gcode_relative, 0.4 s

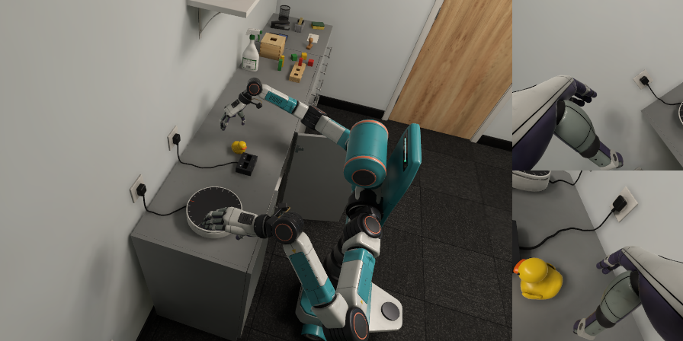R 693 -312 967, 0 -1 -100, 75 66 -1, 91, tips 15 -6 122, 24 100 120, 6 101 123, -9 31 78, -18 32 70. L 486 397 1199, 48 -1 -88, -88 0 -48, 93, tips 15 10 122, 21 -103 119, 4 -105 123, -13 -106 119, -28 -102 98. Camera 303 941 2086, 13 -66 -74, -95 -28 9

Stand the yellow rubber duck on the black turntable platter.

T1 G91 G1 X-32.5 Y28.0 Z10.2 A0.3 B-0.2 C4.5 S91.6
